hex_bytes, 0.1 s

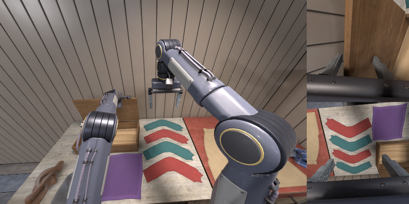R 50 273 382, 0 100 0, -100 0 -8, 110. L -258 465 687, -6 68 73, 5 73 -68, 70. Base. Camera 796, 0 56 83, 100 0 0

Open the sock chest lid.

8008008008008008000008007D78228008008005D1800800800
